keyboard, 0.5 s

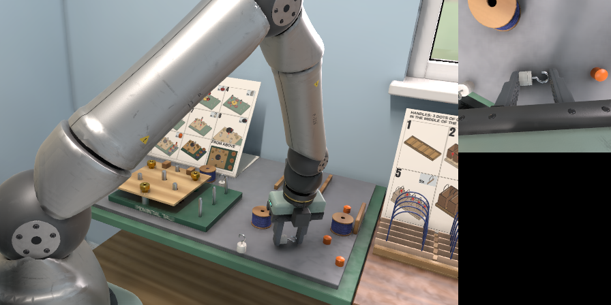R 156 509 765, -4 98 21, 98 0 19, 42. Base. Camera 539, 2 38 93, 100 -5 0

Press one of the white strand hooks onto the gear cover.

> a1 f5 w1 z12
